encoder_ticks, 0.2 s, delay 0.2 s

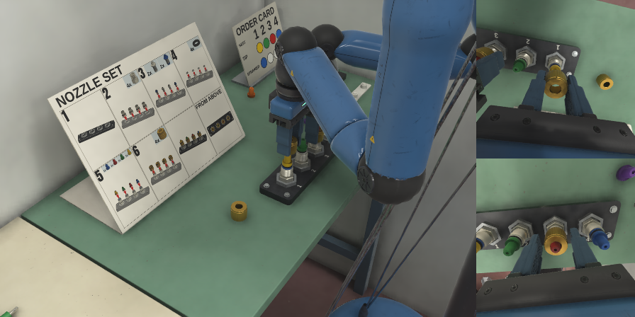R joints -30 -11 110 0 -100 -156, 329 -73 73, -1 -1 -100, 10 -99 1, 46. L joints -32 -9 117 0 -108 33, 327 58 118, 0 0 -100, 0 100 0, 33. Torso joints 831. Base. Camera -109 891 812, 44 -65 -62, -82 -57 1
1708,1926,3300,2046,913,275,46,1678,1946,3374,2050,823,2418,33,831,0,0,2048

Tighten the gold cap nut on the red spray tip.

1710,1921,3296,2050,926,262,46,1678,1945,3374,2050,824,2418,24,831,0,0,2048
